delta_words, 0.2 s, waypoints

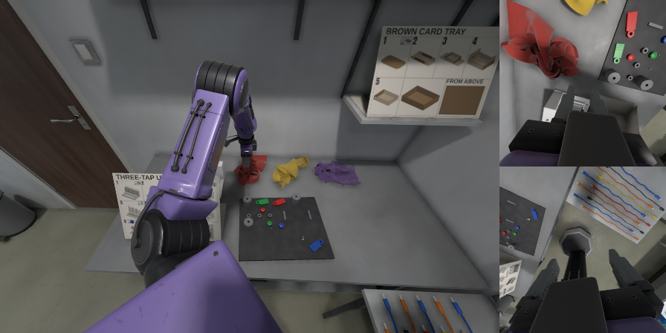R 371 290 -5, 0 100 0, 60 0 -80, 94. L -17 582 606, 0 100 1, 9 1 -100, 32. Base. Head 53 45. Camera 783, 0 71 70, 100 0 0

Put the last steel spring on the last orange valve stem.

R right 0 tipaway 0 L right 47 down 15 near 56 tipnear 1 cw 12 B500500500
